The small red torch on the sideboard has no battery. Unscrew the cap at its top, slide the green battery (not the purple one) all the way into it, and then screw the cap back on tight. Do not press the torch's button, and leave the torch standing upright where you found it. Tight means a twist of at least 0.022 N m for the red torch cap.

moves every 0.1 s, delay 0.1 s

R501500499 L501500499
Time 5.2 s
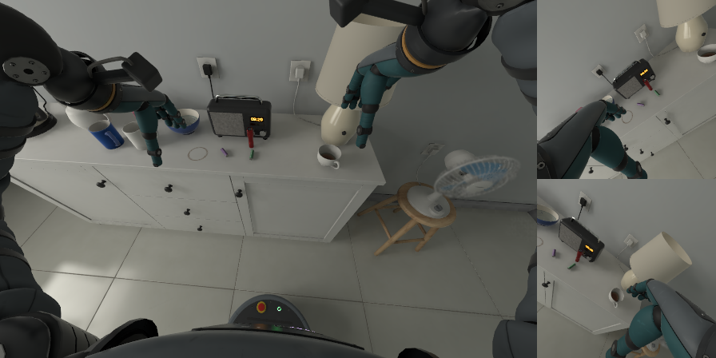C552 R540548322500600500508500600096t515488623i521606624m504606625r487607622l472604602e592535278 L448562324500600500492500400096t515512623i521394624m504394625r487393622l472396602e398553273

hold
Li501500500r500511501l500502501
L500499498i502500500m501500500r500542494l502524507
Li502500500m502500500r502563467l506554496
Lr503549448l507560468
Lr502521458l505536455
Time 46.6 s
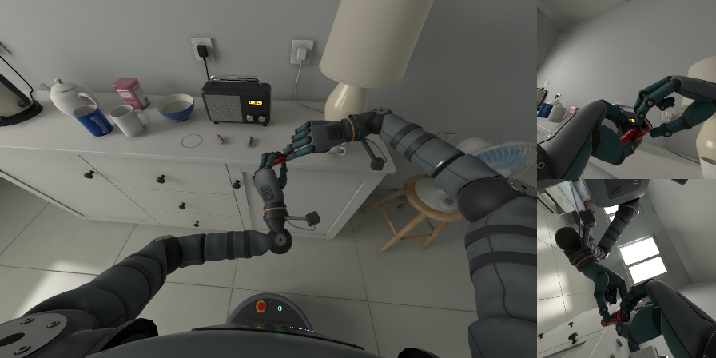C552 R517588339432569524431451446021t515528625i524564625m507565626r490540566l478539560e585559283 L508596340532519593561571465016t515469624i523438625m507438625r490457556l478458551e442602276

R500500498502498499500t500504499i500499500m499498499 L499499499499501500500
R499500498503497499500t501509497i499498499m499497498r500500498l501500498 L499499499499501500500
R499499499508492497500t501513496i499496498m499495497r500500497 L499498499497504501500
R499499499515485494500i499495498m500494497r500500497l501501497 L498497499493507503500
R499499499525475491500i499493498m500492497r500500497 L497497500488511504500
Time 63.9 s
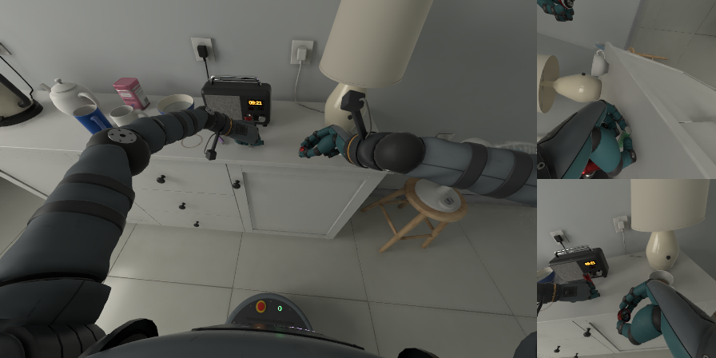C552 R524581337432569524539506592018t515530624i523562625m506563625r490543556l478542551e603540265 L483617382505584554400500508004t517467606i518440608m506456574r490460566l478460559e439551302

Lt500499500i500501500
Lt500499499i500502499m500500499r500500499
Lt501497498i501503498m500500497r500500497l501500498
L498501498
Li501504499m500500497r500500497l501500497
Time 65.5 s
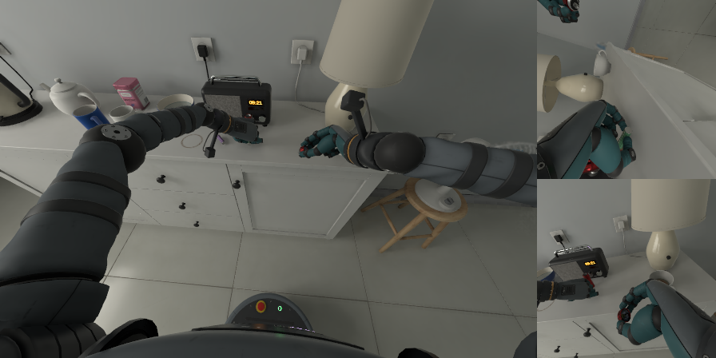C552 R524581336432569524539506592018t515530624i523562625m506563625r490543556l478542551e603540265 L482612382505584554400501507003t517466606i518441608m506456565r490458558l478459552e436547301

L498478495501485485500l501501502
L498481494500479479500m500500502r500500501
L497483493499476474500
Rt500511497i499494498 L497484492498474472500
L497485492497473471500
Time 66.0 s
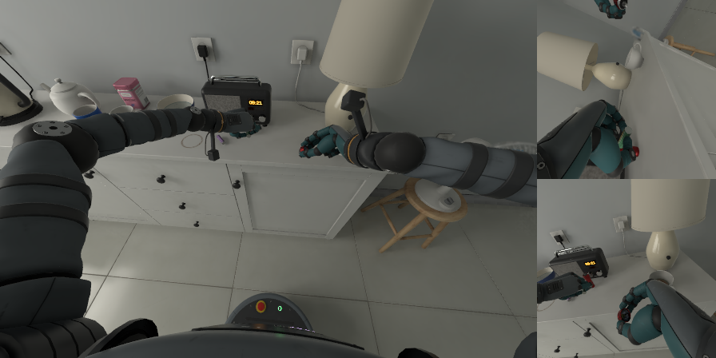C552 R524581336432569524539506592018t515530624i523562625m506563625r490543556l478542551e603540265 L482602380515581557411536473003t517466606i518441608m506456568r490458560l479460554e418547294

L498485492497474471500t500497499i500503499
L497485493495475471500i501504499m500500499
L496486497494475470500i501504498r500500499l500499499e494536487
L497487501493475470500t501496498i501504498m500499498r500500498
L499488508492476470500l500499498
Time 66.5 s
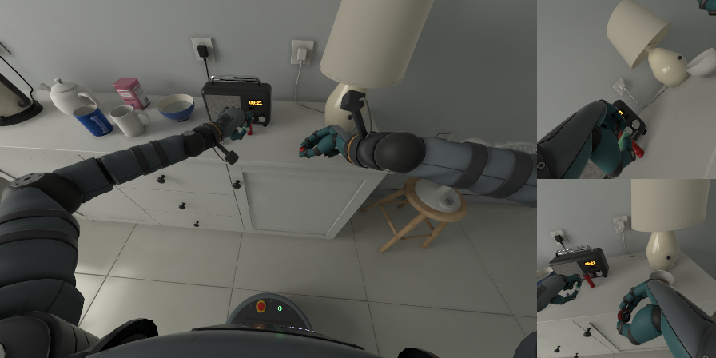C552 R524581337432569524539506592018t514530624i523562625m506563625r490543556l478542551e603540265 L481594377530574560465567435003t517467606i519442608m506456567r490458559l479459554e411566285

L500491514491477470500m500500498r500499498
L500493519490477470500m500500499
L500493520489478470500
L500493521488479469500e528508514
L500493521487479469500e530503515
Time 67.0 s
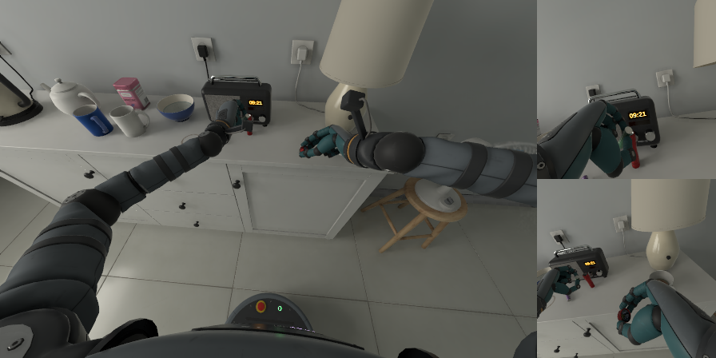C552 R524581337432569524539506592018t514530624i523562625m506563625r490543556l478542551e603540265 L481589387544565563535552422003t518466606i519441608m506455565r490457557l478459552e423575290

L501491520487480471500e531500515
L501493518486483472500e529497514
L500494514489487477500e524494512
L499496509492491485500
L499497505495495492500t500497499
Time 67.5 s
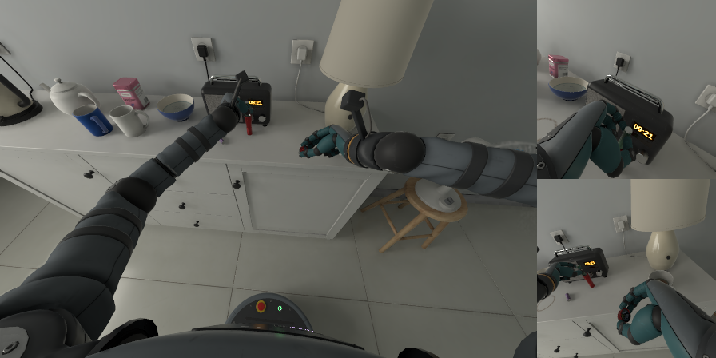C552 R524581336432569524539506592018t514530624i523562625m506563625r490543556l478542551e603540265 L482586397554555564574506433003t518466606i519441608m506455565r490457557l478459552e435574296

L499498501498498497500t500498499i500503499m500500501r500501501l500501501
Lm500501502r500501502l500501502
Lm500501502r500501502
Lm500500502
hold
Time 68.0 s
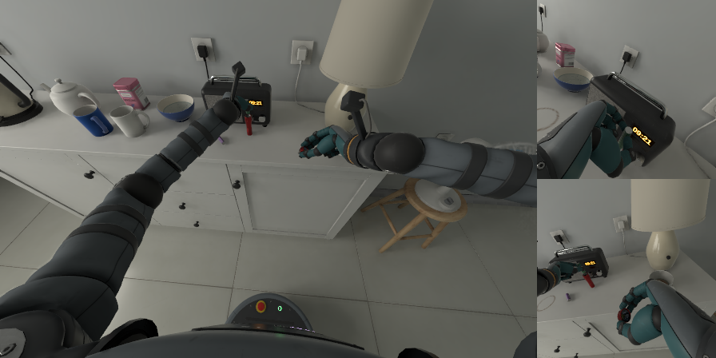C552 R524581336432569524539506592018t514530624i523562625m506563625r490543556l478542551e603540265 L482585398555554564576500435003t518466606i518441608m506456567r490459560l478460554e436573296

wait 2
L499499500
hold
L500499499
hold
L500500498501500500500
L500501498501500501500
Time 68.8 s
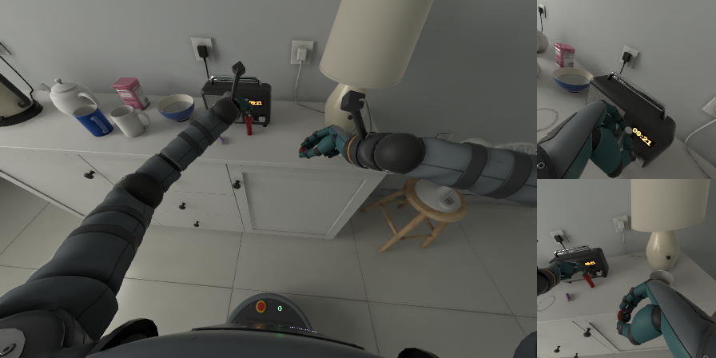C552 R524581336432569524539506592018t514530624i523562625m506563625r490543556l478542551e603540265 L482585398555554564576500435003t518466606i518441608m506456567r490459560l478460554e436573296

L499503499502500502500
L499504499502500502500
L500504498502500502500
hold
hold
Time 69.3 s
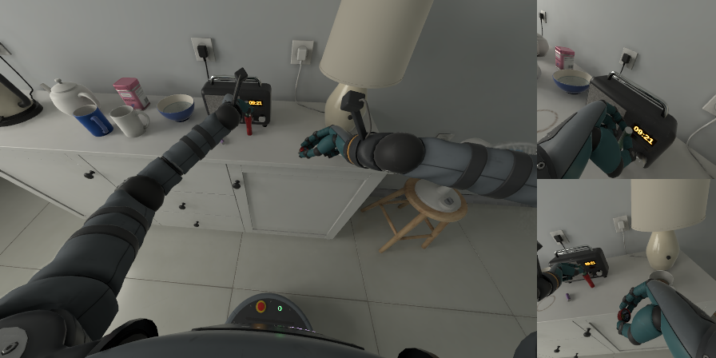C552 R524581336432569524539506592018t514530624i523562625m506563625r490543556l478542551e603540265 L482587398553554566576505435003t518466606i518441608m506456567r490459560l478460554e437575296

hold
L499501499
L499502499
L499504499
L500505498
L500506498
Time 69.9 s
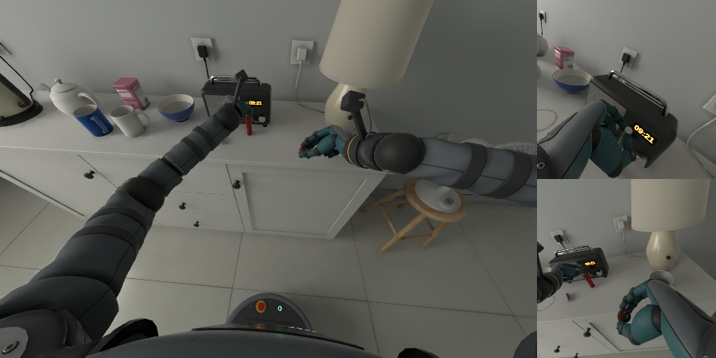C552 R524581336432569524539506592018t514530624i523562625m506563625r490543556l478542551e603540265 L481589398553554566576505435003t518466606i518441608m506456567r490459560l478460554e437576296

L500506498
L499506499
L499505499
L500507499
L500509499
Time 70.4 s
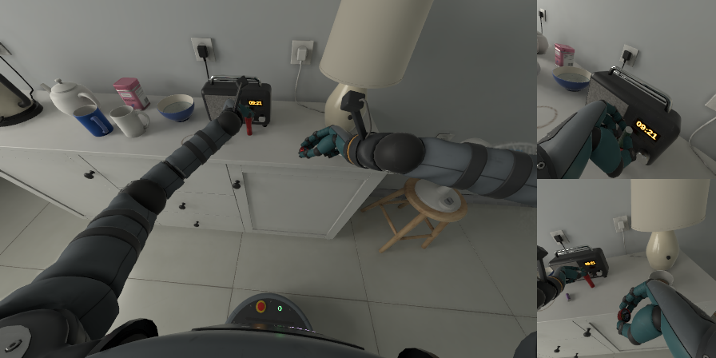C552 R524581336432569524539506592018t514530624i523562625m506563625r490543556l478542551e603540265 L481592398553554566576505435003t518466606i518441608m506456567r490459560l478460554e437577295

L499508499
L499506498t499497499i501504498
Lm500500499
Li501505498r500499499l501500499
Lt499496499m500500498
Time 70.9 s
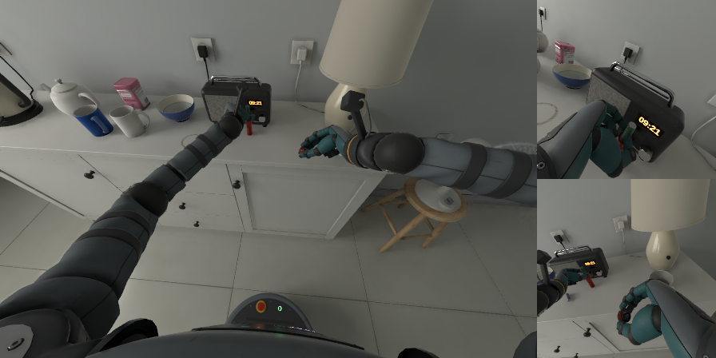C552 R524581337432569524539506592018t514530624i523562625m506563625r490543556l478542551e603540265 L481594398553554566576505435003t518467606i519442608m506456567r490458559l478460554e437578295

Lr500499498l500499499
Ll500499499
hold
L499499499
L499498499
L499497499
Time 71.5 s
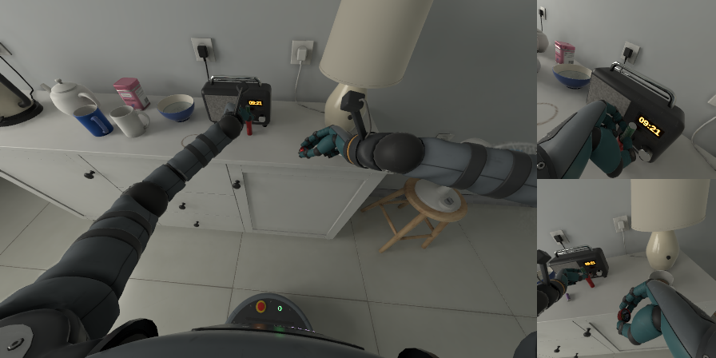C552 R524581337432569524539506592018t514530624i523562625m506563625r490543556l478542551e603540265 L481594398553554565576505435003t517467607i519442608m506456565r490458558l479459552e437578295

L499497499t500497498i500503498
Lm500500501r500501501l500501501
Lr500501502l500501502
Li501503499m500500502
Rt502511497
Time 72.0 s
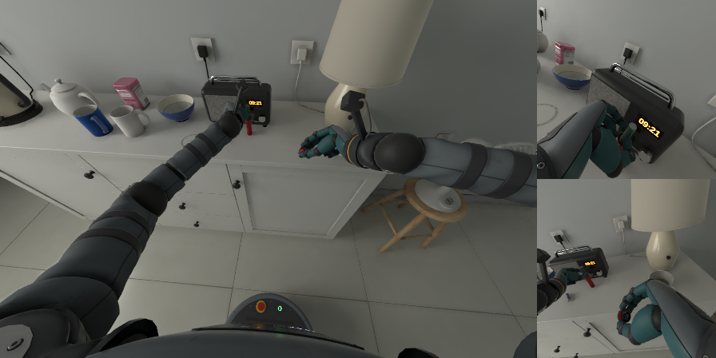C552 R524581336432569524539506592018t514530624i523562625m506563625r490543556l478542551e603540265 L481594398553554566576505435003t517467607i518442608m506456566r490459559l478460554e437578295

hold
L499499499500500497500
L498499499501500495500
L498500499
L499500499
